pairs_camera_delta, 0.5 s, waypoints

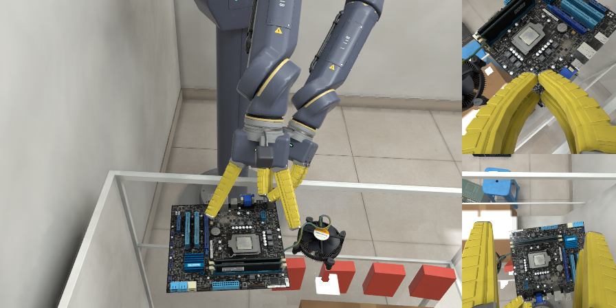R 37 114 694, -10 97 21, -99 -12 11, 110. L 83 97 908, -42 90 12, -79 -43 43, 0. Camera 747, 2 -72 -69

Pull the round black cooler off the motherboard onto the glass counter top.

R: position x=+0 y=+0 z=+0 | L: position x=+1 y=+12 z=+4 rotation rx=-0.1 ry=+0.0 rz=-0.1
